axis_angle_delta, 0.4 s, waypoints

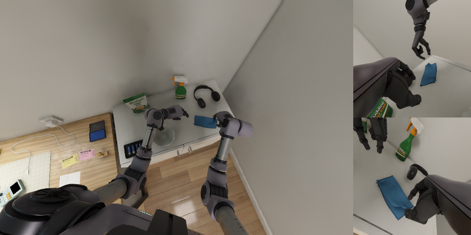R 529 -161 138, 0 0 -100, 84 54 0, 12, tips 15 27 124, 22 66 125, 5 44 75, -11 40 66, -27 38 60. L 499 58 143, 26 -39 -88, -48 74 -47, 25, tips 15 -19 125, 23 -74 126, 5 -44 74, -11 -40 66, -27 -37 60. Base. Camera 213 16 870, 35 11 -93, 29 -96 0

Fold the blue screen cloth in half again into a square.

right position: 0.3 0.0 -0.9; rotation: 0.68 -0.69 -0.27 5.5; gripper: 0.8; thumb: 0.0 0.1 -0.1; index: 0.0 -0.2 0.0; middle: 0.0 0.0 0.0; ring: 0.0 0.0 -0.1; little: 0.0 0.0 -0.1
left position: 0.0 0.0 0.0; gripper: 2.5; thumb: 0.0 -0.1 0.0; index: 0.0 0.0 0.0; middle: 0.0 0.0 0.0; ring: 0.0 0.0 0.0; little: 0.0 0.0 0.0
base: 0.0 0.0 0.0
